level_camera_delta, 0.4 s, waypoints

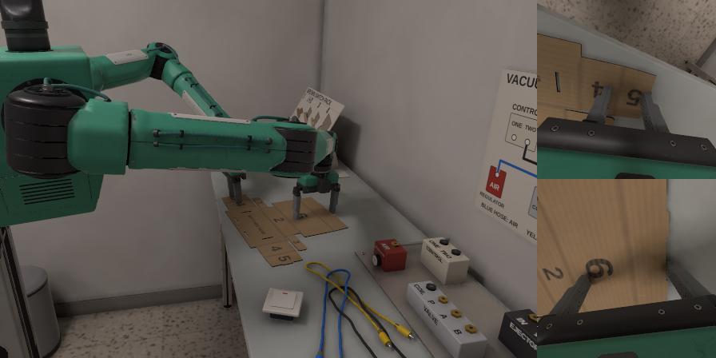R 138 526 1083, -4 100 -1, 91 5 41, 110. L -102 525 1193, 8 100 4, -42 0 91, 43. Base. Camera 541, 0 36 93, 100 -1 0

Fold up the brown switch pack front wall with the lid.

R496487497519502511499 L501507501500499500501 B500500500
